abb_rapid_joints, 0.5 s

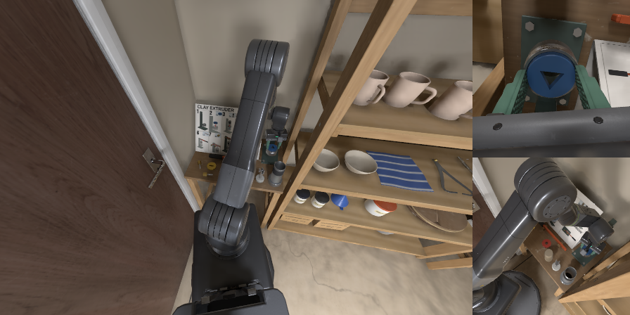R joints 28 55 81 0 44 -23, 506 -313 111, 1 0 -100, 10 99 0, 54. Torso joints 498. Camera -92 -12 794, 62 -9 -78, -14 -99 0
MoveAbsJ [28.3,54.6,80.8,0.4,44.3,-22.5], vmax, fine, tool0;
g_MoveTo 53.6;
Set_torso [497.6];

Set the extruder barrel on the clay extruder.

MoveAbsJ [28.5,52.0,82.5,0.4,45.3,-22.0], vmax, fine, tool0;
g_MoveTo 68.6;
